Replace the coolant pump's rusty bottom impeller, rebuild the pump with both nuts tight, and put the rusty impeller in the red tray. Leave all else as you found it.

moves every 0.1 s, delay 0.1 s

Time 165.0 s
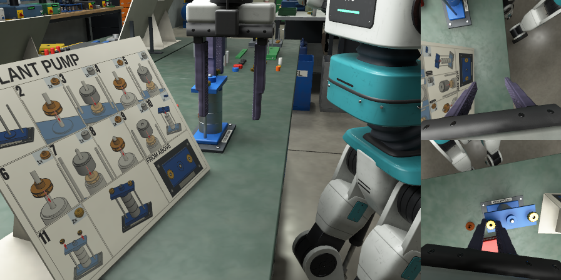C521 R505556502500600500432500427026e521494575 L509553409500600500598500478076e572490367

R500501501500555499500
R500501501500555499500e503491500
R500500501500554500500
R500500501500554500500
R500500501500555500500
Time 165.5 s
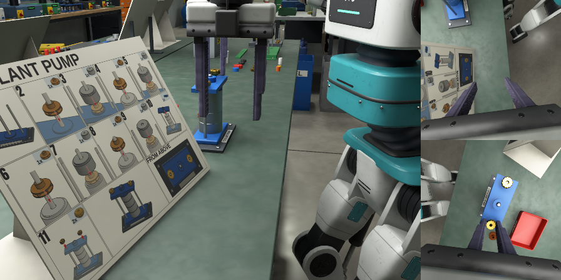C521 R505556502500600500402500522026e523490576 L509553409500600500598500478076e572490367

R500500501500555500500
R500500501500555499500e503490499
R500500501500555499500
R500500501500555500500
R500500501500555500500
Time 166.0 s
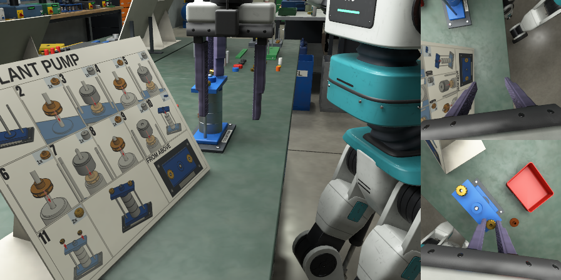C521 R505556502500600500470500596026e524485575 L509553409500600500598500478076e572490367

R500500501500555500500e504489498
R499500501500555500500
R500500501500555500500
R500500501500555500500
R500500501500554500500e505488497
